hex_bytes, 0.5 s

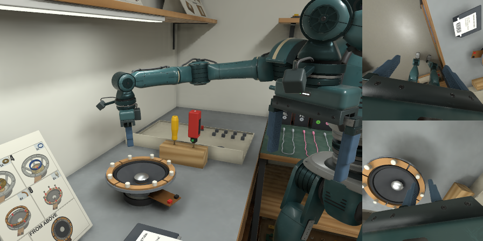R -170 367 910, 7 100 2, -19 0 98, 29. L 201 189 412, 0 100 0, -55 0 83, 110. Base. Camera 524, 1 30 95, 100 -2 0

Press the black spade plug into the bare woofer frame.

648B73747824883C3FBD8800800800800800800000800800800
